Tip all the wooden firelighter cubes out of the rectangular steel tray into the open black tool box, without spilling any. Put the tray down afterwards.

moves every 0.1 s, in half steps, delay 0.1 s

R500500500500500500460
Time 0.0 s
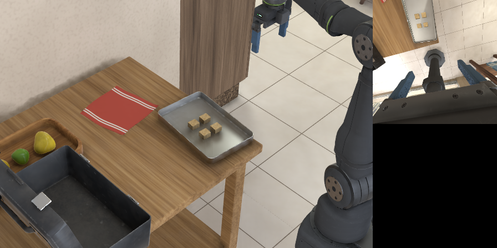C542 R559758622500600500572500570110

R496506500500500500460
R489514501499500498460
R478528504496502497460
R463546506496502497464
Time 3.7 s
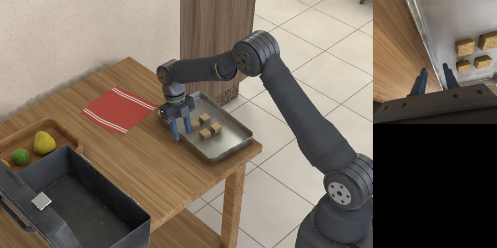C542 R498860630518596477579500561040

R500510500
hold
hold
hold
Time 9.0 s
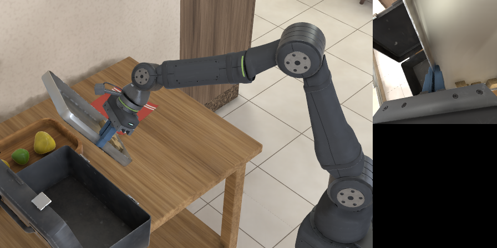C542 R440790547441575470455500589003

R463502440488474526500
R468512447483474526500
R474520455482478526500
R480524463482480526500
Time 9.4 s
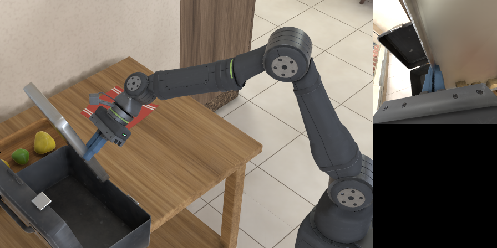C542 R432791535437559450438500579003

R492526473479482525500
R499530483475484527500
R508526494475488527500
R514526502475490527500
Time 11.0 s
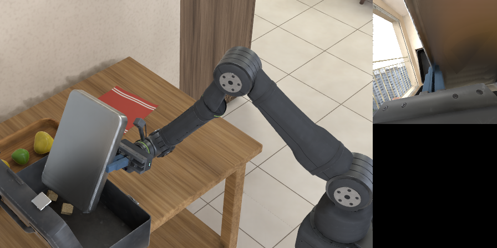C542 R446804540439470427423500564003

R501498497499500503500
hold
hold
hold
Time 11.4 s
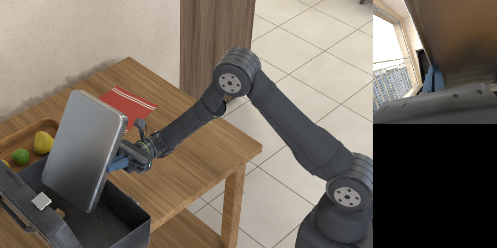C542 R446804540439469427423500564003

R494498496504500500500
R489498492511500495500
R478494482519502489500
R471490476525502484500
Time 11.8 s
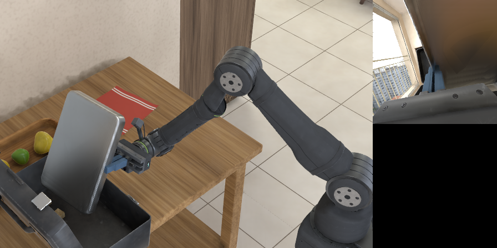C542 R444804539438475425423500564003

R467488472530504479500
R468486475530504479500
R468482475529506477500
R468482480529506477500
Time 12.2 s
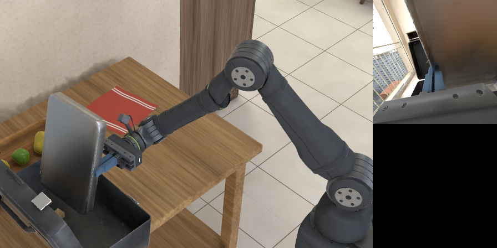C542 R437802533435501424424500565003

R471480481531506477500
R476480487531506477500
R481476492529508477500
R487474500527512478500
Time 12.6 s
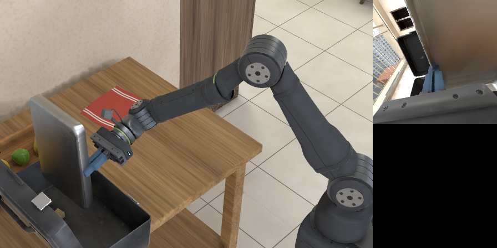C542 R432799530434526429427501568003

R495470509527514478500
R504468518525516477500
R511468532525520477500
R519472540523520478500
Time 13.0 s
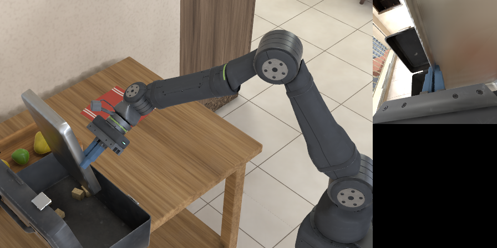C542 R431794532435550443434501575003

R528478549518522478500
R533486555517524479500
R538498562517526479500
R542508564516528477500
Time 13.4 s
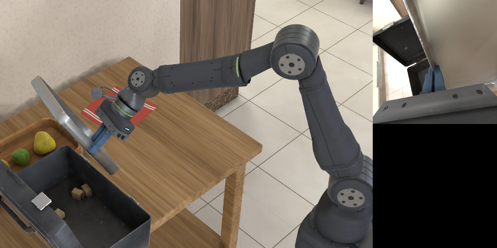C542 R437789543438570464450500586003

R543518568513528476500
R546526569511528477500
R547534571509528478500
R548538568508526479500
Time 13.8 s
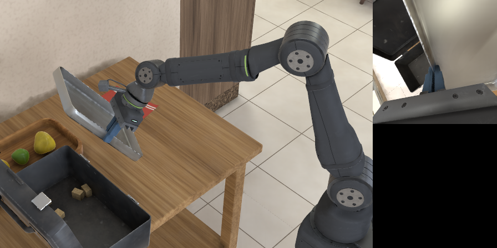C542 R445792555445581480467500594003

R549542570507528477500
R549542570507528477500
R549542570504528476500
R550542569504528476500
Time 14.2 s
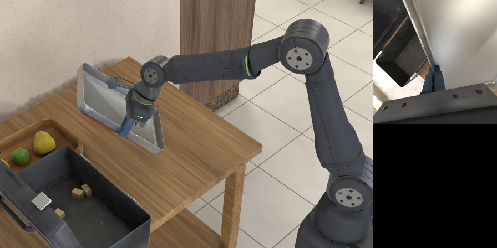C542 R456801572458591495489500599003

R550542567502530477500
R550544567501530475500
R548542564500528476500
R549544565498528477500
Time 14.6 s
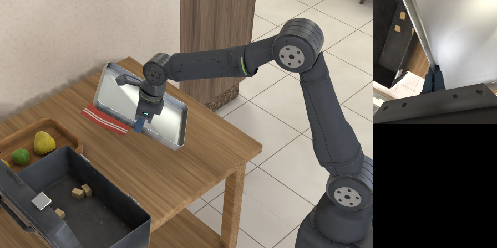C542 R466810586474597503511500599003

R550544563496530478500
R549546565496530478500
R547546562496528478500
R547548562494528478500
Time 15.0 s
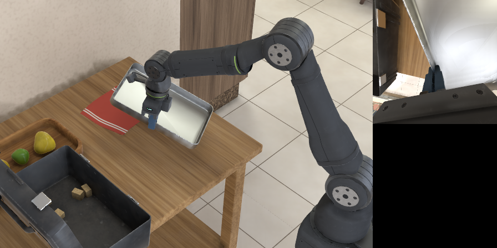C542 R476819599490599502532501595003

R544550561492530479500
R544552561492530479500
R543558559491530482500
R542560555491528482500
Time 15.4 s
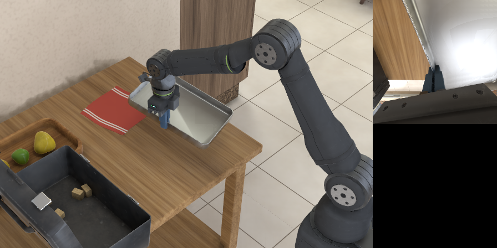C542 R484829610503600497550501586003

R540566556490528483500
R537570555490528485500
R536576554490528485500
R531578547491526486500
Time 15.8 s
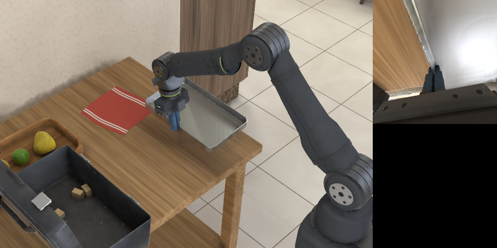C542 R492843622513598486567502574003

R524570537493520490500
R516556525497514495500
R508540512500508496500
R503530507
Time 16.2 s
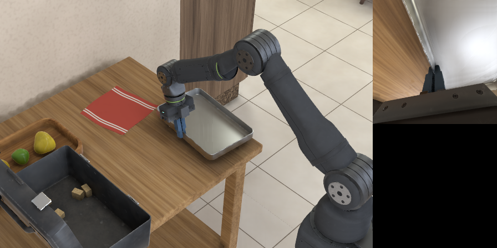C542 R497857629516596478578501563003

R502520504
R501512502501500497500
hold
R500500500
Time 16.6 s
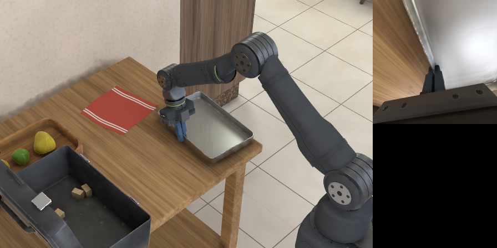C542 R498863630518596477579500561003

hold
hold
R500502500499500498537
hold
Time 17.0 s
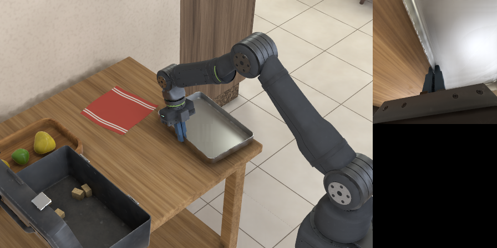C542 R498863630518596477579500561003

hold
hold
R500500500
hold
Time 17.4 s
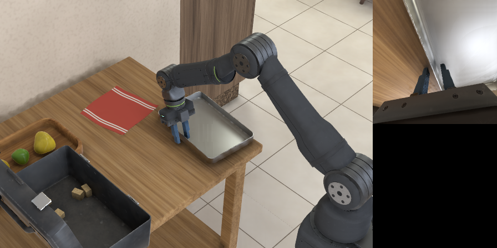C542 R498863630518596477579500561039

hold
hold
R500488500
R502472499
R503446496
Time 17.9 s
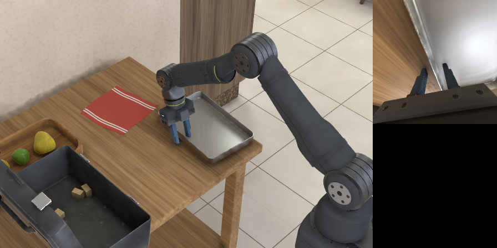C542 R498862630518596477579500561040

R505428496
R507414492
R513412490
R516414483
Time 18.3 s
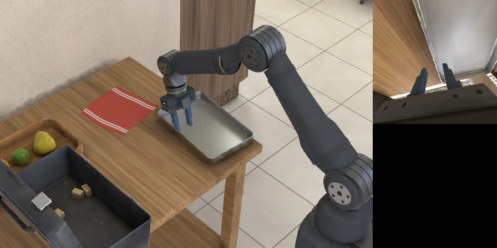C542 R499846629518596477579500561040

R520422482
R516444483
R515462489
R506484495
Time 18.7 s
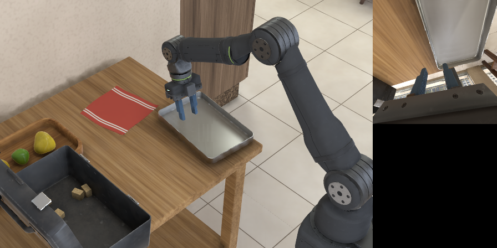C542 R503832626518596477579500561040

hold
hold
hold
hold
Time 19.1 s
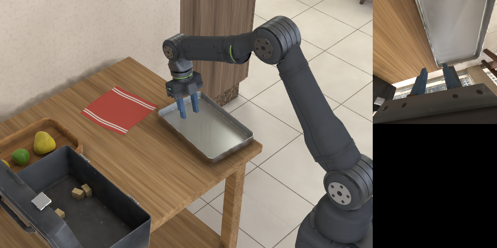C542 R504830625518596477579500561040

hold
hold
hold
hold
